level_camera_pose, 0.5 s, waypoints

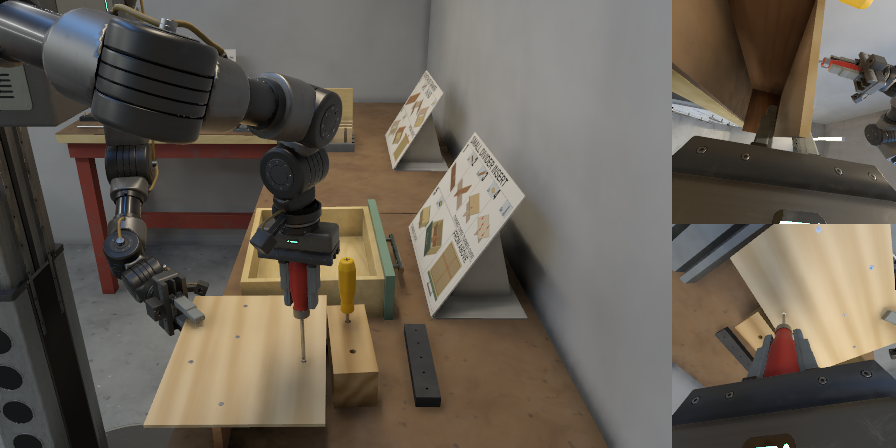R -53 461 725, 1 100 0, -97 1 26, 27. L -245 581 827, 67 0 -75, 0 -100 0, 22. Base. Camera 1469, 0 42 91, 100 0 0
R487615431501600500403501526027 L439645457567500425500400500022 B500500500

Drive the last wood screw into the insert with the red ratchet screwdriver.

R487618431500600500494500600000 L439645457568499426500400501022
